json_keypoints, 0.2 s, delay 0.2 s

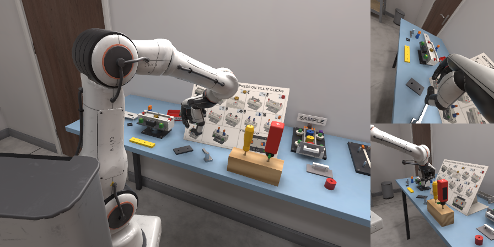R 498 -186 919, 7 4 -100, 81 58 8, 12, tips 24 43 155, 25 90 157, 9 62 105, -14 58 94, -31 55 85. Base. Camera -354 -218 1391, 89 6 -46, 8 -100 2
{"arm": {"points": [490.0, -191.1, 1038.7, 485.1, -195.2, 917.8, 511.1, -176.8, 920.4], "thumb": [24.1, 42.8, 154.9], "index": [24.8, 90.2, 156.5], "middle": [9.1, 62.0, 105.5], "ring": [-14.4, 57.6, 93.6], "little": [-30.6, 55.3, 84.5]}, "base": [0.0, 0.0, 0.000]}

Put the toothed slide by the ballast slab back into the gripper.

{"arm": {"points": [432.2, -255.7, 1004.1, 426.0, -258.7, 883.2, 455.4, -246.3, 885.6], "thumb": [24.0, 42.9, 154.9], "index": [24.7, 90.5, 156.3], "middle": [9.0, 62.3, 105.6], "ring": [-14.5, 57.6, 93.8], "little": [-30.0, 55.3, 84.9]}, "base": [0.0, 0.1, 0.000]}
